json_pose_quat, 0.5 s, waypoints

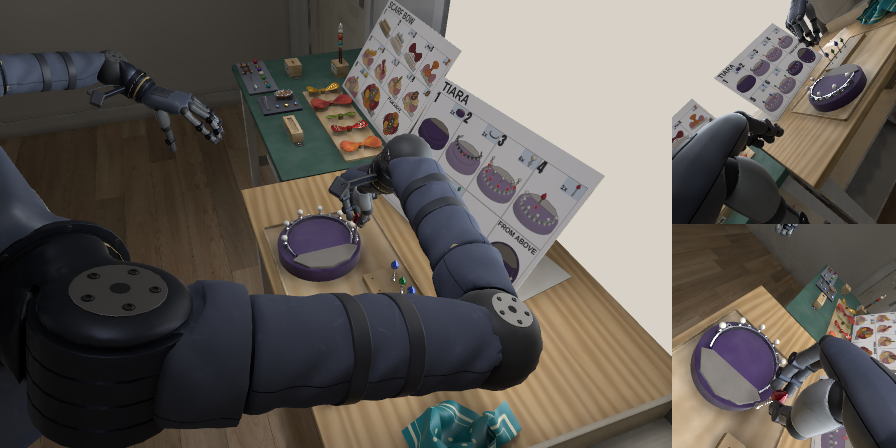R 570 -73 149, 5 3 -100, 38 92 5, 9, tips 15 35 124, 24 58 125, 6 59 125, -11 43 56, -22 42 51. L 547 365 145, 15 -31 -94, -41 85 -35, 96, tips 15 12 123, 21 -106 124, 4 -106 125, -13 -107 122, -28 -104 102. Base. Camera 7 -477 738, 59 47 -66, 63 -78 1
{"right": {"position": [0.570, -0.073, 0.149], "rotation": [0.022, 0.194, 0.981, 0.020], "gripper": 0.009, "thumb": [0.015, 0.035, 0.124], "index": [0.024, 0.058, 0.125], "middle": [0.006, 0.059, 0.125], "ring": [-0.011, 0.043, 0.056], "little": [-0.022, 0.042, 0.051]}, "left": {"position": [0.547, 0.365, 0.145], "rotation": [0.038, -0.219, 0.960, -0.171], "gripper": 0.096, "thumb": [0.015, 0.012, 0.123], "index": [0.021, -0.106, 0.124], "middle": [0.004, -0.106, 0.125], "ring": [-0.013, -0.107, 0.122], "little": [-0.028, -0.104, 0.102]}, "base": [0.000, 0.000, 0.000]}

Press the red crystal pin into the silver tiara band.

{"right": {"position": [0.599, 0.039, 0.133], "rotation": [0.027, 0.193, 0.980, 0.028], "gripper": 0.000, "thumb": [0.015, 0.044, 0.121], "index": [0.023, 0.053, 0.123], "middle": [0.006, 0.055, 0.123], "little": [-0.021, 0.041, 0.051]}, "left": {"rotation": [0.038, -0.219, 0.960, -0.172]}}
